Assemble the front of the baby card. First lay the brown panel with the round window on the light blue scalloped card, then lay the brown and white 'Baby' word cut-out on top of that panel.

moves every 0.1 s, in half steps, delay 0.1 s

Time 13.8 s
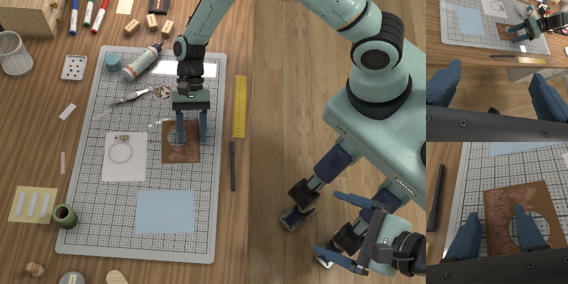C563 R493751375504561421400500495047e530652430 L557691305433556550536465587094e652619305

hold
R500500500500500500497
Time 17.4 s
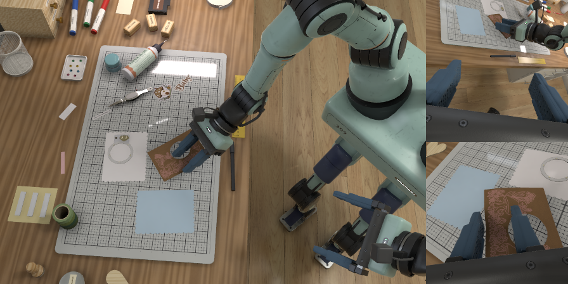C563 R487741355433561458447500585038e548633380 L557691305433556550536465587094e652619305

R491494479501526504500e628580306
R492494473501532504500e647608313
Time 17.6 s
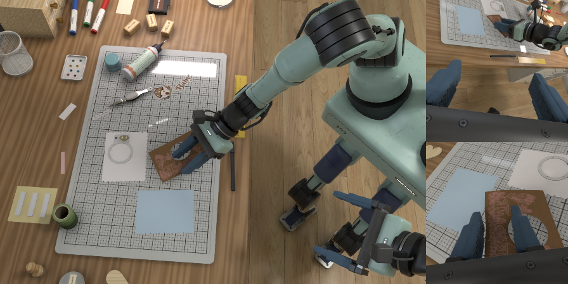C563 R486741354430561462453500588038e555636366 L557691305434556550536465587094e652619305

R492494469501534504497e646616348
R492498471500536502500e629606390
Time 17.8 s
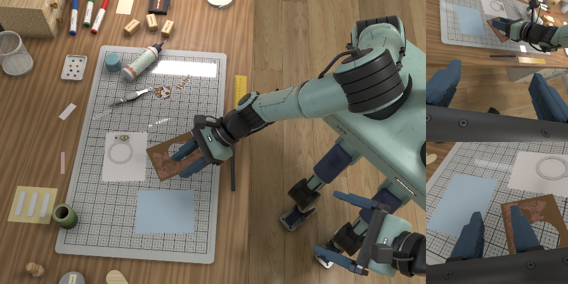C563 R486740351427560469461500592038e567644350 L557692305434556550536465587094e652619305

R493502479500530502497e588576436
R496502488
